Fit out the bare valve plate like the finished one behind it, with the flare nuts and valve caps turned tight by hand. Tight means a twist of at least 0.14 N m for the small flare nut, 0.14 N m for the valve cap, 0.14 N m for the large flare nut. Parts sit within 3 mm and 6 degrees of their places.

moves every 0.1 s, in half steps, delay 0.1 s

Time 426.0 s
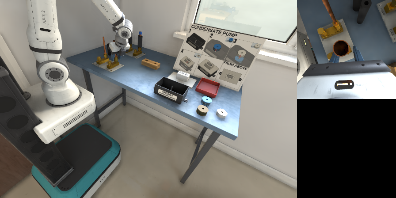C540 R455599454465587535572502569040e418486396

R499500498500460500500
R497500499498462501500
R499500498500462500500
R499500498500460500500
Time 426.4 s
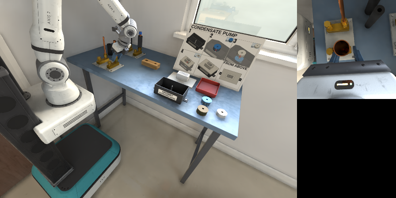C540 R455599454456587523550502587040e423487400

R499500498500460500500
R500500500500460500500
R500498500500460500500
R499498498500460500500
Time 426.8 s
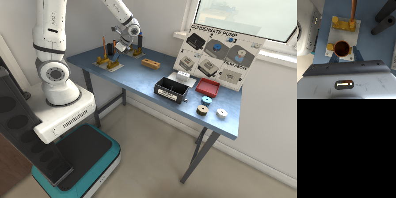C540 R455599454452587510523502597040e426489404

R501500497500462500500
R501500497500462500500
R500500500498460501500
R500500500500460500500
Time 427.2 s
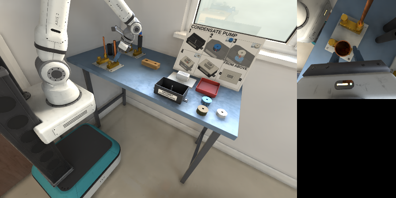C540 R455599454451587494492502600040e428490408

R500500500500460500500
R500500500500460500500
R500500500500460500500
R502500499500460500500
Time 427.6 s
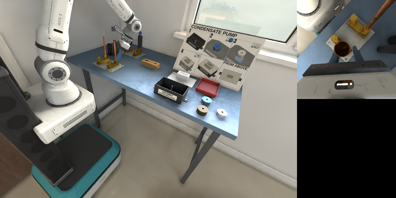C540 R454599454455587480464502593040e429492412

R501500497500460500500
R502502499500460500500
R500502500500462500500
R500500500500462500500
